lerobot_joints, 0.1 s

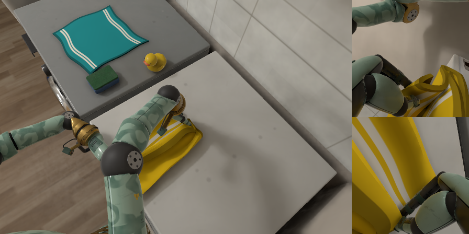R joints 110 -22 -38 60 -136 46 104, 512 -217 35, -8 -65 -76, 59 58 -56, 2, tips 11 21 105, 16 34 102, 5 38 53. L joints 64 19 94 64 -19 -72 -118, 335 -60 42, -24 -74 -63, 47 48 -74, 0, tips 7 -34 103, 14 -45 104, 6 -38 53. Torso joints 657. Camera 191 -200 710, 44 2 -90, 15 -99 6
{"right_j1.pos": 110.2, "right_j2.pos": -22.1, "right_j3.pos": -38.3, "right_j4.pos": 60.4, "right_j5.pos": -136.0, "right_j6.pos": 45.9, "right_j7.pos": 104.3, "right_grip.pos": 2, "right_thumb_x.pos": 10.8, "right_thumb_y.pos": 21.3, "right_thumb_z.pos": 105.1, "right_index_x.pos": 15.6, "right_index_y.pos": 33.9, "right_index_z.pos": 102.2, "right_middle_x.pos": 5.3, "right_middle_y.pos": 37.7, "right_middle_z.pos": 52.6, "left_j1.pos": 63.8, "left_j2.pos": 19.4, "left_j3.pos": 94.3, "left_j4.pos": 63.5, "left_j5.pos": -19.1, "left_j6.pos": -72.0, "left_j7.pos": -118.4, "left_grip.pos": 0, "left_thumb_x.pos": 7.4, "left_thumb_y.pos": -34.2, "left_thumb_z.pos": 102.7, "left_index_x.pos": 14.0, "left_index_y.pos": -45.4, "left_index_z.pos": 104.2, "left_middle_x.pos": 5.6, "left_middle_y.pos": -37.7, "left_middle_z.pos": 52.8, "t1.pos": 657.5}

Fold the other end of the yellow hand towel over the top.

{"right_j1.pos": 110.1, "right_j2.pos": -22.0, "right_j3.pos": -38.2, "right_j4.pos": 60.6, "right_j5.pos": -135.9, "right_j6.pos": 45.6, "right_j7.pos": 103.9, "right_grip.pos": 0, "right_thumb_x.pos": 17.8, "right_thumb_y.pos": 64.2, "right_thumb_z.pos": 84.0, "right_index_x.pos": 21.8, "right_index_y.pos": 6.8, "right_index_z.pos": 80.6, "right_middle_x.pos": 5.3, "right_middle_y.pos": 37.8, "right_middle_z.pos": 52.5, "left_j1.pos": 63.9, "left_j2.pos": 19.3, "left_j3.pos": 94.3, "left_j4.pos": 63.8, "left_j5.pos": -19.1, "left_j6.pos": -71.6, "left_j7.pos": -118.3, "left_grip.pos": 0, "left_thumb_x.pos": 17.8, "left_thumb_y.pos": -65.5, "left_thumb_z.pos": 84.1, "left_index_x.pos": 20.8, "left_index_y.pos": -15.4, "left_index_z.pos": 84.3, "left_middle_x.pos": 5.6, "left_middle_y.pos": -37.8, "left_middle_z.pos": 52.8, "t1.pos": 657.5}
